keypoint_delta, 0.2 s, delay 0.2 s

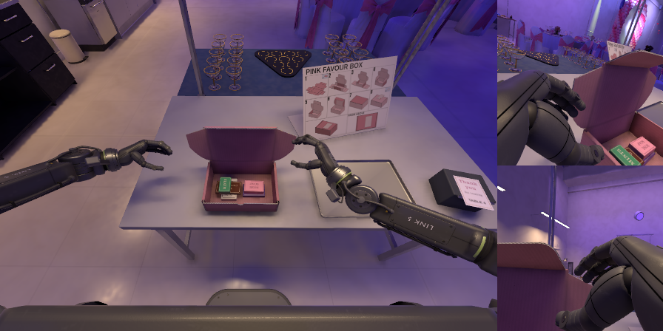R 134 422 364, -78 43 46, 8 -66 74, 45, tips 13 11 105, 18 68 105, 3 68 105, -10 69 102, -23 70 91. L -250 452 363, 86 48 -14, -27 21 -94, 44, tips 13 -11 104, 17 -68 105, 4 -68 105, -10 -68 102, -23 -70 92. Base. Head 0 53. Camera 1414, 0 80 60, 100 0 0

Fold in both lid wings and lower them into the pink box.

R548517524465458454484497484t501500500i500500500m500500500r500500500 L486516497536445522508466530t500500500r500500500l500501500 B500500500
